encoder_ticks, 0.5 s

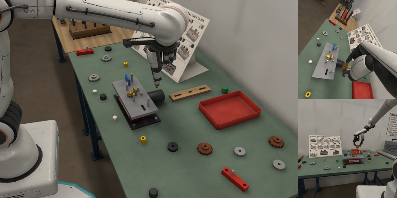R joints 2 9 97 14 88 -124, 562 116 188, 3 1 -100, 10 99 1, 18, tips 21 40 176, 21 96 178, 10 64 89, -15 61 79, -31 59 72. Torso joints 392. Base. Camera 358 -676 755, 17 75 -64, 98 -22 0
2076,2154,3150,2203,3045,635,18,21,40,176,21,96,178,10,64,89,-15,61,79,-31,59,72,392,0,0,2048

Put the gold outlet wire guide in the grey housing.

2098,2147,3183,2115,3180,412,3,22,58,172,23,79,173,10,64,89,-15,62,79,-31,59,72,392,0,0,2048
